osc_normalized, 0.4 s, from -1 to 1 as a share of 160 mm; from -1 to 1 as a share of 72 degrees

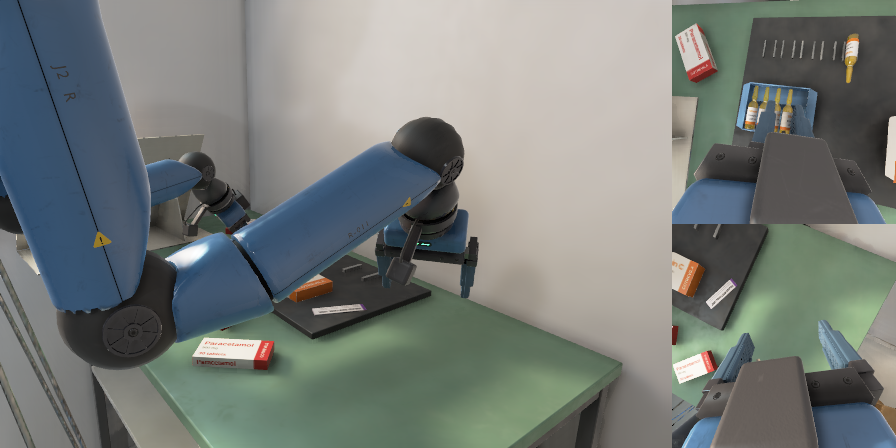R 528 -209 145, 44 31 -84, 57 -82 0, 94. L 572 356 55, 60 20 -77, -2 -97 -26, 25. Base. Camera 27 -622 405, 61 74 -28, 77 -63 2

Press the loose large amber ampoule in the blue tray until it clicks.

[0.000, 0.000, 0.000, 0.000, 0.000, 0.000, -1.00, 0.002, 0.053, -0.038, 0.000, 0.000, 0.000, 0.46, 0.000, 0.000, 0.000]
